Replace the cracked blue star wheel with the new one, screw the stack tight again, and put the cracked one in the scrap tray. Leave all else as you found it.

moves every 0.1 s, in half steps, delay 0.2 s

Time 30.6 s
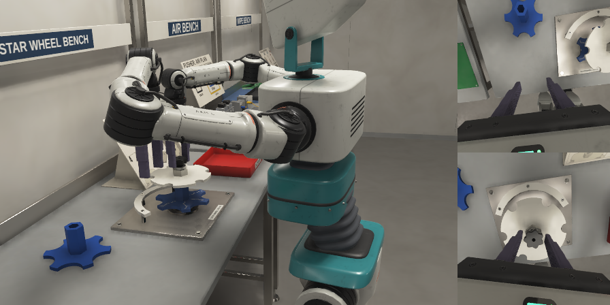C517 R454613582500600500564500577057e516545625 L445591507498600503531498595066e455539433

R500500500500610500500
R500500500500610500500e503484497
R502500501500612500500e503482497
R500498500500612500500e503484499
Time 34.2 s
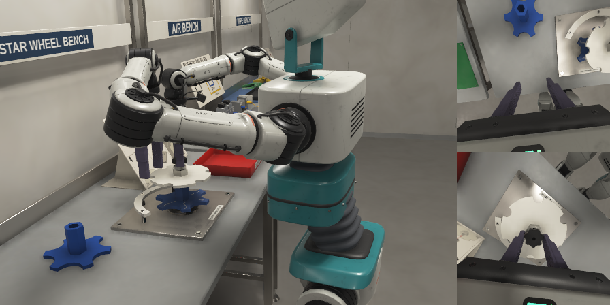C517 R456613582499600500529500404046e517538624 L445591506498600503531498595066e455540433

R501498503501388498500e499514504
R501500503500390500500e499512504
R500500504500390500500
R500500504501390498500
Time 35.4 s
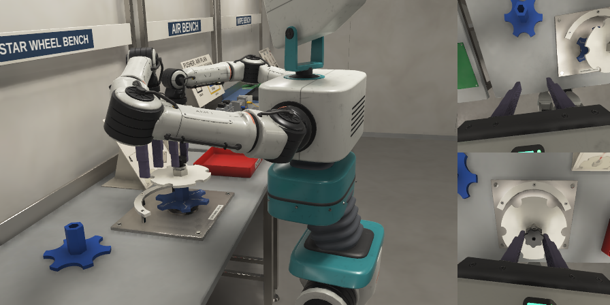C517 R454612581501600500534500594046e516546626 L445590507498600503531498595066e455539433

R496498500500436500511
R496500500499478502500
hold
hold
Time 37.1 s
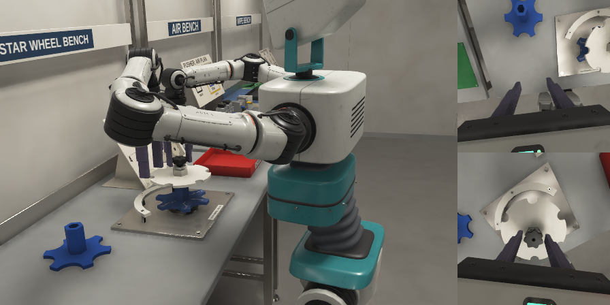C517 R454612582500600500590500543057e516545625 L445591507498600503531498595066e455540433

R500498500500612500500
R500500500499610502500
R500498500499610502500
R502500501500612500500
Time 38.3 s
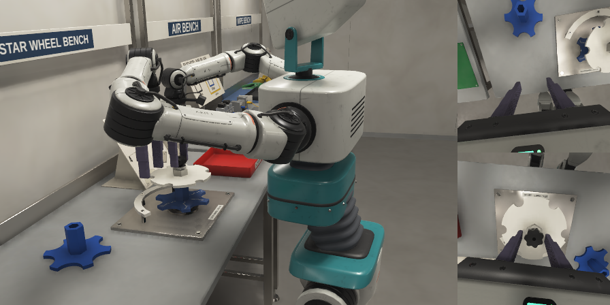C517 R456612582500600500462500407057e517536623 L445591507498600503531498595066e455539433

R500500500500610500500e501476487
R500500500500604500500
R498498499500566500500
R500500500
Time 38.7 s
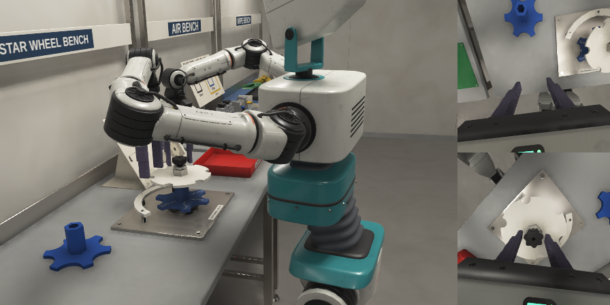C517 R456613581500600500403500475057e518532621 L445591507498600503531498595066e455539433

hold
R500500500500500500476
hold
hold
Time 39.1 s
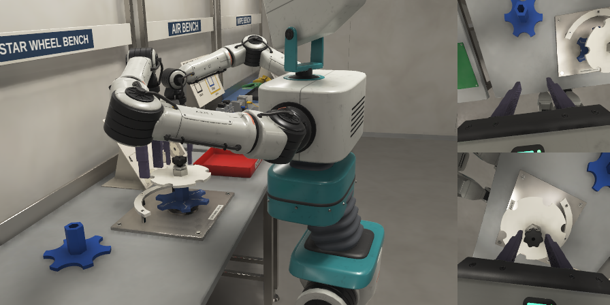C517 R455612581500600500400500504057e518530620 L445591507498600503531498595066e455539433

hold
hold
hold
R498500499500492500500
R498500499500452500500
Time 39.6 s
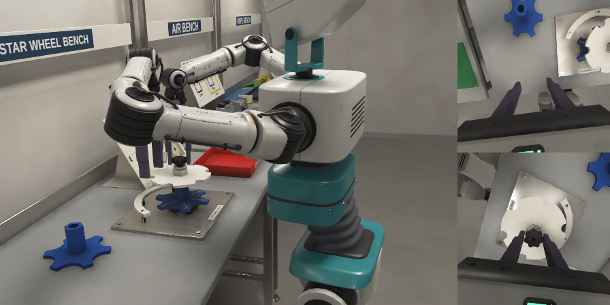C517 R456612581500600500400500505047e518530620 L445591507498600503531498595066e455539433

R500500500500412500500
R500500500500392500500
R500500500500388500500
R500500500500390500500
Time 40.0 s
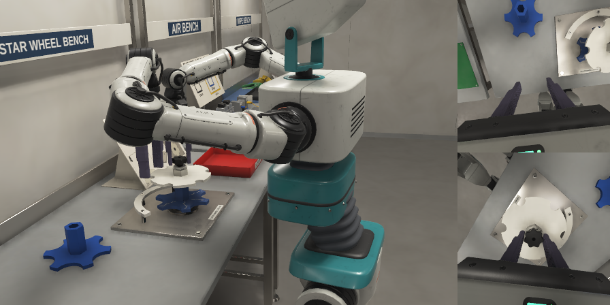C517 R456612581500600500404500471047e518532621 L445591507498600503531498595066e455539433

R500500500500390500500
R500500500500388500500e500512506
R500500500500388500500e500510504
R499500502500388500500e500512506
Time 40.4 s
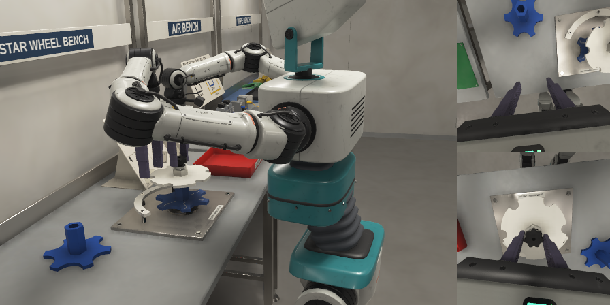C517 R456612582500600500457500410047e517536623 L445591507498600503531498595066e455539433

R499500502500390500500
R499500502500390500500
R499500502500388500500
R499500502500388500500
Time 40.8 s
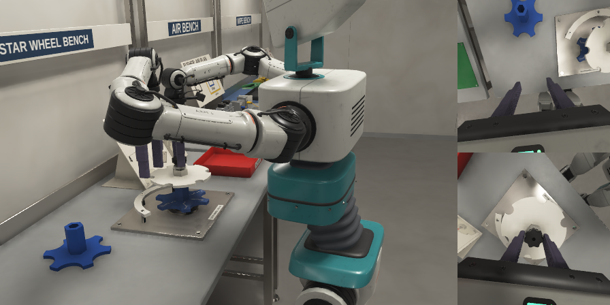C517 R456612582500600500539500408047e517539624 L445591506498600503531498595066e455539433

R499500502500390500500
R499500502500390500500
R499500502500388500500
R499500502500388500500e500506500
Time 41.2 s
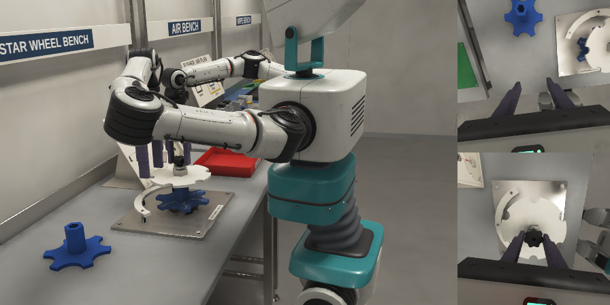C517 R455612582500600500594500467047e516543625 L445591506498600503531498595066e455539433

R499500502500390500500e500504500
R499500502500390500500
R499500502500388500500
R497500501500388500500
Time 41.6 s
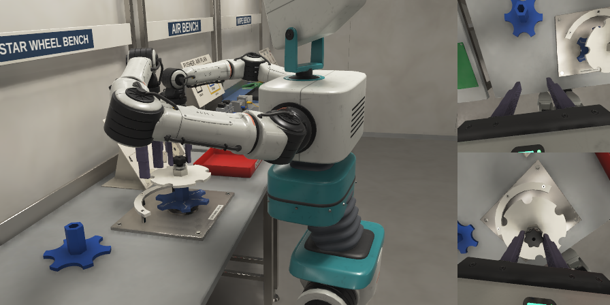C517 R454612582500600500592500538047e516545625 L445591506498600503531498595066e455540433

R497500501500390500500
R497500501500390500500
R497500501500396500514
R497500501500434500510
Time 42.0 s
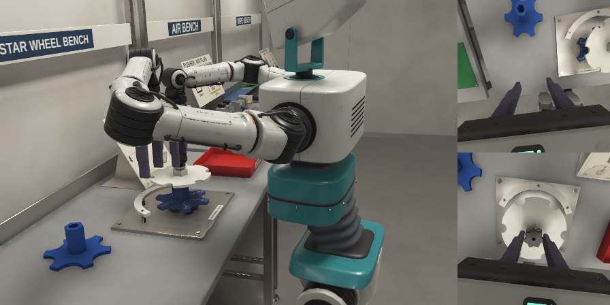C517 R454612581500600500524500597047e516547626 L445591507498600503531498595066e455539433

hold
hold
R498500499500500500500
hold
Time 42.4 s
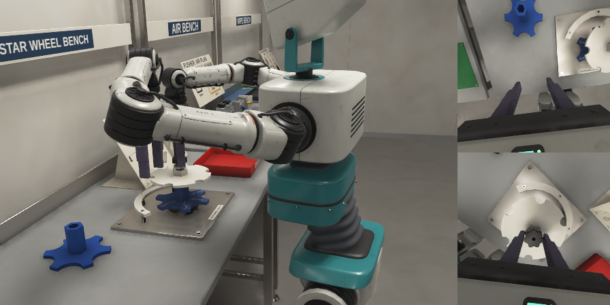C517 R455612581500600500474500597047e516549626 L445591507498600503531498595066e455539433

R501500498500508500500
R500500500500546500500e501488498
R500500500500588500500
R500500500500608500500
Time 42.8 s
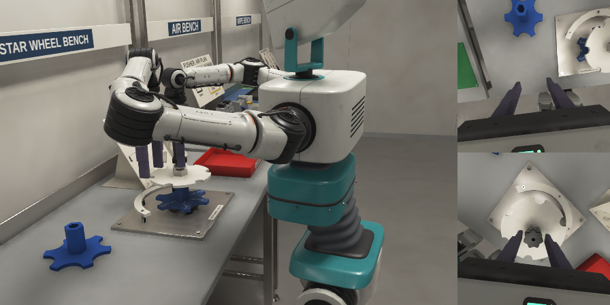C517 R454612581500600500476500597057e516549626 L445591507498600503531498595066e455539433

R500500500500612500500
R500500500500612500500
R500500500500610500500
R500500500500610500500
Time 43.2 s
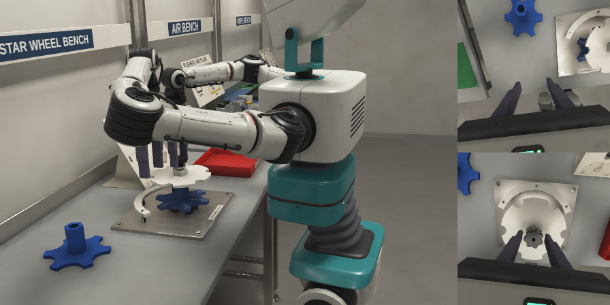C517 R454612582500600500538500593057e516546626 L445591507498600503531498595066e455539433

R500500500500612500500e501484496
R500500500500612500500e503482497
R500498500500610500500
R500498500500610500500
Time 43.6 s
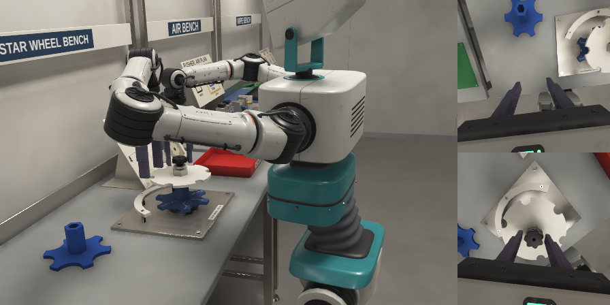C517 R454612583500600500597500524057e516544625 L445591507498600503531498595066e455539433

R500500500499612502500
R500500500499612502500
R500500500500610500500
R500500500500610500500e502482494
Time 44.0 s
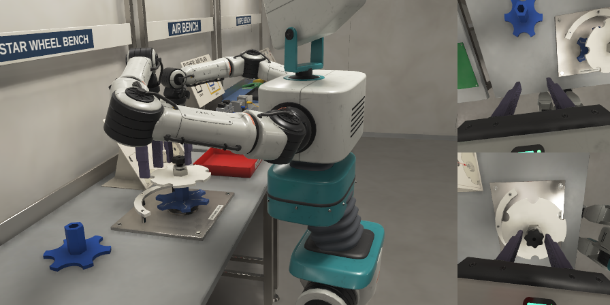C517 R455612583500600500583500444057e516541624 L445591507498600503531498595066e455539433

R500502500500612500500e502480494
R500500500500612500500e501482496
R500500500500610500500e501484496
R500500500500610500500e502484494
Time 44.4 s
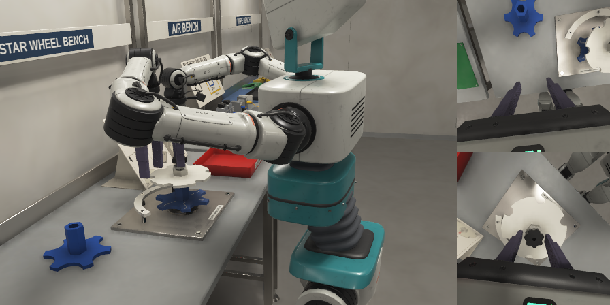C517 R456612582500600500514500401057e517538624 L445591507498600503531498595066e455539433

R502500501500610500500
R500500500502610501500
R500500500500612500500
R500498500500612500500
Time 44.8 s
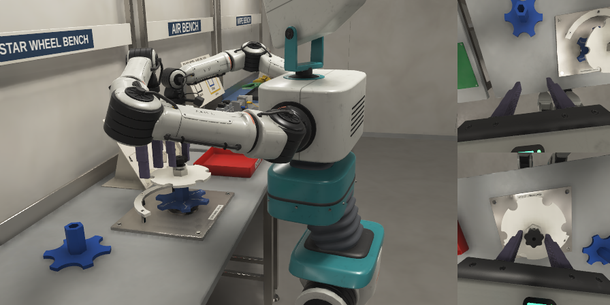C517 R456612582500600500444500417057e517535623 L445591507498600503531498595066e455539433

R500500500500604500500
R500500500500564500500
R500500500500522500500
hold
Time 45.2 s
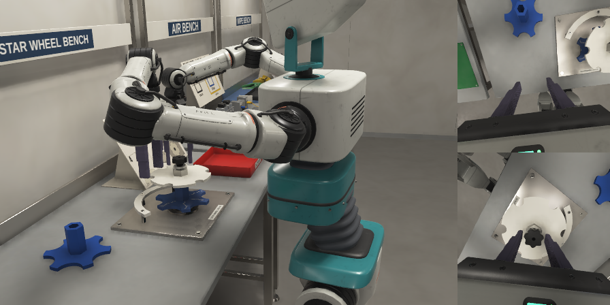C517 R456612581500600500401500485057e518531621 L445591507498600503531498595066e455539433

R500500500500500500476
hold
hold
hold
hold
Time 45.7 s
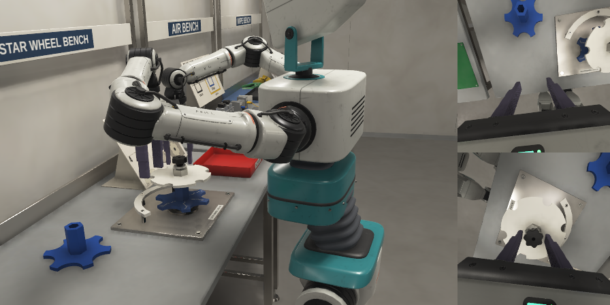C517 R455612581500600500400500505057e518531621 L445591507498600503531498595066e455539433

hold
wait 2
R500500500500454500500
R500498500500406500500e499510504
R500498500500390500500
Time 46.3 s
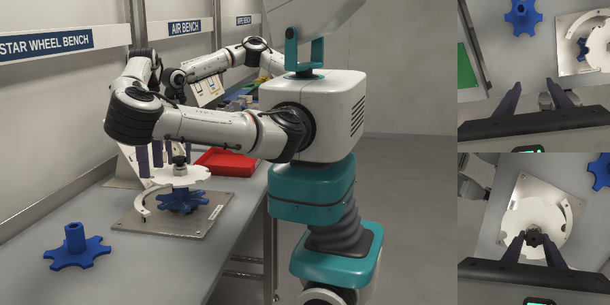C517 R456612581500600500400500500046e518531621 L445591507498600503531498595066e455539433

R500498500500390500500
R500498500500388500500
R500498500500388500500
R500498500500390500500
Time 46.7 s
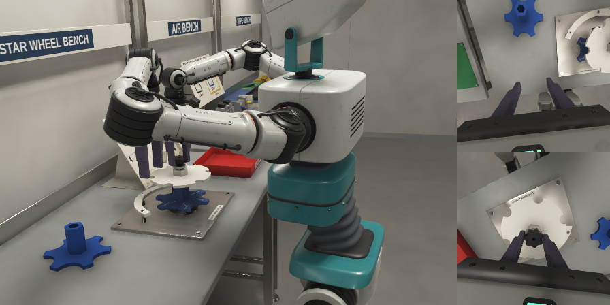C517 R456612581500600500424500435046e517534622 L445591507498600503531498595066e455539433

R500498500500390500500
R500496500500388500500
R500496500500388500500e499508502
R500496500500388500500e499506502
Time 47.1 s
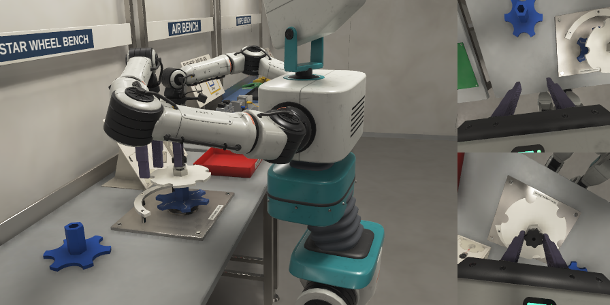C517 R456612582500600500508500400046e517538624 L445591507498600503531498595066e455539433

R499496502500390500500
R499496502500390500500
R499494502500388500500
R499494502500388500500
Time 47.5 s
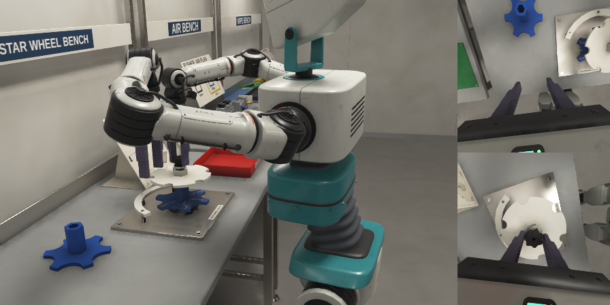C517 R455612582500600500573500431046e517541625 L445591507498600503531498595066e455539433

R499494504500390500500
R499494504500390500500
R499494504500388500500e500502500
R499494504500388500500
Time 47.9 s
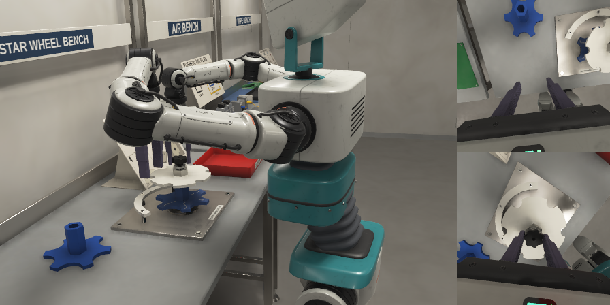C517 R455612582500600500600500508046e516544625 L445591507498600503531498595066e455539433

R499494504502390501500
R497492503502390501500
R497492503500390500500
R497492501500388500500
